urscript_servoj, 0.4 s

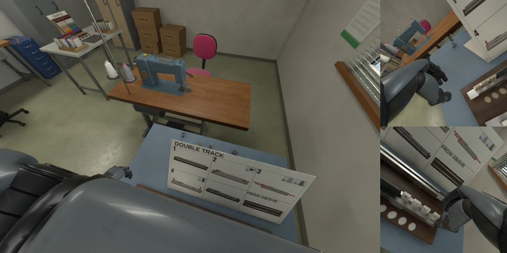R joints -7 93 -102 117 -76 -59 151, 79 -328 47, 0 0 -100, 100 -1 0, 29, tips 17 24 123, 26 69 125, 6 69 124, -13 40 67. L joints 1 115 -97 133 -73 -44 153, 165 344 128, 0 0 -100, -100 1 0, 29, tips 17 -24 124, 26 -70 125, 6 -70 125, -13 -40 67. Torso joints 740. Base. Camera 120 21 745, 56 17 -81, 29 -96 0
servoj([-0.1255, 1.6170, -1.7831, 2.0400, -1.3275, -1.0284, 2.6334]) # right
rq_move(178) # right
set_thumb([0.017, 0.024, 0.123]) # right
set_index([0.026, 0.069, 0.125]) # right
set_middle([0.006, 0.069, 0.124]) # right
set_ring([-0.013, 0.040, 0.067]) # right
servoj([0.0129, 2.0034, -1.6857, 2.3270, -1.2767, -0.7727, 2.6675]) # left
rq_move(178) # left
set_thumb([0.017, -0.024, 0.124]) # left
set_index([0.026, -0.070, 0.125]) # left
set_middle([0.006, -0.070, 0.125]) # left
set_ring([-0.013, -0.040, 0.067]) # left
set_torso([0.740])
set_base([0.000, 0.000, 0.0000])

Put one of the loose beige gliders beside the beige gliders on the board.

servoj([-0.1321, 1.5949, -1.7804, 2.0554, -1.3053, -1.0428, 2.5927]) # right
set_index([0.025, 0.070, 0.125]) # right
set_middle([0.006, 0.070, 0.124]) # right
set_ring([-0.013, 0.040, 0.066]) # right
rq_move(177) # left
set_ring([-0.013, -0.040, 0.066]) # left
set_base([0.000, 0.000, -0.0001])
